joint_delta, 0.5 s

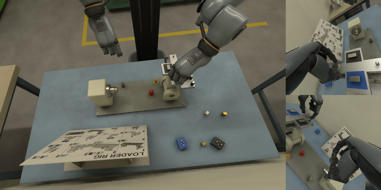R joints -35 138 34 116 -80 32 -142, 497 -170 320, 0 0 -100, 97 26 0, 9, tips 17 28 107, 25 63 109, 6 45 64, -14 43 56. L joints 67 57 -61 101 91 -53 -10, 616 66 278, 1 -3 -100, -45 89 -4, 15, tips 17 -24 124, 25 -68 125, 6 -44 75, -13 -40 67. Torso joints 689. Base. Camera 881 -75 752, -40 -1 -92, 10 99 -5

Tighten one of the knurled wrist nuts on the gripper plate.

R500500500500500500500491t501505498i500495497m500500500r500500500 L500501500500500500500485t501486497i499517496m500500497r500500497 B500500500
